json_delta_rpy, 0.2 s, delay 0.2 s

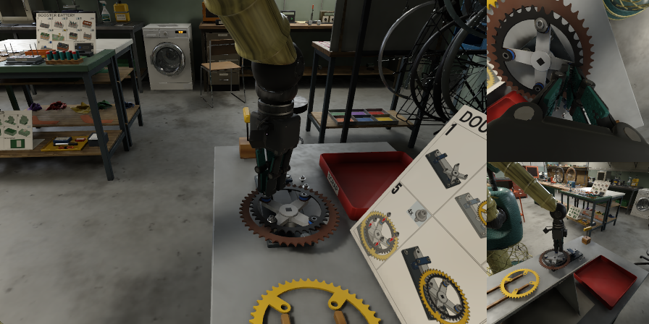R 559 -478 968, 0 -1 -100, 23 97 -1, 8. Base. Camera 74 -714 1312, 74 46 -48, 53 -85 0

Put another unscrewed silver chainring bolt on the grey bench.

{"arm": {"position": {"x": -2.0, "y": 5.1, "z": 0.1}, "rotation": {"roll": -0.1, "pitch": -0.1, "yaw": 21.8}, "grip": 0.06}}
